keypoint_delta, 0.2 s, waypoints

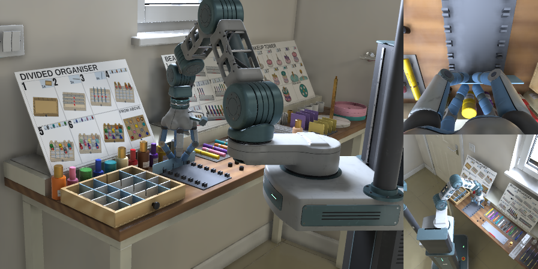R -48 547 1587, 0 100 0, -99 0 -10, 17, tips 0 -18 158, 18 0 157, 0 18 158, -18 0 157. Base. Camera 589, 1 29 96, 100 -5 0

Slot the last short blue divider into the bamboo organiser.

R500500500494499499507499501t500506500i495500500m500494500r504500500 B500500500
